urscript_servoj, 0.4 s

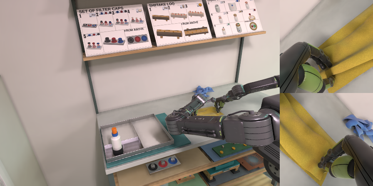R joints 87 32 -106 92 -131 50 -113, 583 -102 17, 4 2 -100, 98 21 5, 0, tips 15 51 122, 23 45 124, 6 51 125, -10 43 56, -22 42 51. L joints 69 32 -80 92 37 -67 61, 587 108 16, 6 0 -100, -100 8 -6, 20, tips 15 -31 124, 24 -64 125, 6 -69 125, -10 -40 65, -21 -40 59. Torso joints 407. Base. Camera -330 694 699, 88 -23 -41, -28 -95 -9
servoj([1.5269, 0.5672, -1.8540, 1.6039, -2.2830, 0.8727, -1.9692]) # right
rq_move(255) # right
set_thumb([0.015, 0.051, 0.122]) # right
set_index([0.023, 0.045, 0.124]) # right
set_middle([0.006, 0.051, 0.125]) # right
set_ring([-0.010, 0.043, 0.056]) # right
set_little([-0.022, 0.042, 0.051]) # right
servoj([1.2009, 0.5620, -1.3950, 1.6057, 0.6536, -1.1665, 1.0724]) # left
rq_move(201) # left
set_thumb([0.015, -0.031, 0.124]) # left
set_index([0.024, -0.064, 0.125]) # left
set_middle([0.006, -0.069, 0.125]) # left
set_ring([-0.010, -0.040, 0.065]) # left
set_little([-0.021, -0.040, 0.059]) # left
set_torso([0.407])
set_base([0.000, 0.000, 0.0000])

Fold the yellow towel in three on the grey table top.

servoj([1.5552, 0.5709, -1.8463, 1.6098, -2.2384, 0.8902, -1.9975]) # right
set_thumb([0.015, 0.036, 0.124]) # right
set_index([0.024, 0.055, 0.125]) # right
set_middle([0.006, 0.058, 0.125]) # right
set_ring([-0.010, 0.041, 0.063]) # right
set_little([-0.021, 0.039, 0.057]) # right
servoj([1.2313, 0.5631, -1.3758, 1.6136, 0.6938, -1.2005, 1.0485]) # left
rq_move(197) # left
set_thumb([0.015, -0.030, 0.124]) # left
set_middle([0.006, -0.069, 0.124]) # left
